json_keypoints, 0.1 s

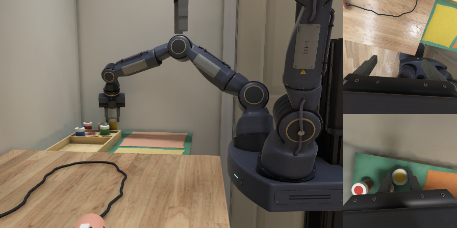R 612 -479 63, 4 -34 -94, -99 -11 0, 37. L 368 252 416, 0 0 -100, 0 -100 0, 110. Base. Camera 434 1077 362, -5 -98 -17, -100 5 0
{"right": {"points": [607.9, -437.9, 176.1, 640.6, -475.6, 63.3, 584.0, -481.8, 63.3]}, "left": {"points": [368.5, 251.8, 536.3, 368.2, 186.8, 416.2, 368.2, 316.8, 416.3]}, "base": [0.0, 0.0, 0.000]}

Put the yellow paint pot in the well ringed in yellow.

{"right": {"points": [608.4, -436.9, 213.8, 638.2, -474.7, 100.9, 587.5, -480.5, 101.0]}, "left": {"points": [368.0, 251.9, 536.4, 367.9, 186.8, 416.4, 367.9, 316.8, 416.3]}, "base": [0.1, 0.0, 0.000]}
